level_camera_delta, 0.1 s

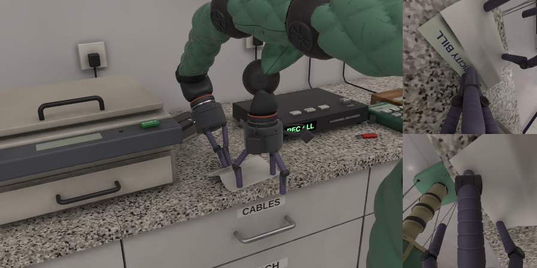R 123 450 789, 4 100 -6, -54 7 84, 100. L 40 436 880, 31 82 -48, 44 -58 -69, 2. Camera 454, -2 38 93, 100 4 0

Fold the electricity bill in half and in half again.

R500501500500500500499 L504503494500500500498
